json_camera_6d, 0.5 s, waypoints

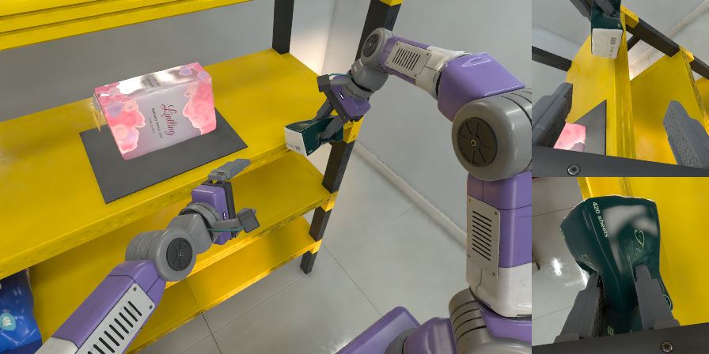R 139 -122 761, -39 51 77, -42 -84 34, 33. L -42 23 603, 44 -37 82, 9 93 37, 94. Camera 1709, 4 -66 -75
{"right": {"position": [0.139, -0.122, 0.761], "rotation": [-0.816, 0.191, -0.545, -0.424, -0.840, 0.340], "gripper": 0.033}, "left": {"position": [-0.042, 0.023, 0.603], "rotation": [0.894, 0.086, -0.440, 0.091, 0.926, 0.365], "gripper": 0.094}}

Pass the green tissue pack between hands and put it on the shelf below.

{"right": {"position": [0.102, -0.057, 0.702], "rotation": [-0.883, 0.103, -0.458, -0.364, -0.766, 0.530], "gripper": 0.030}, "left": {"position": [0.021, -0.013, 0.651], "rotation": [0.885, -0.013, -0.465, 0.177, 0.934, 0.311], "gripper": 0.094}}
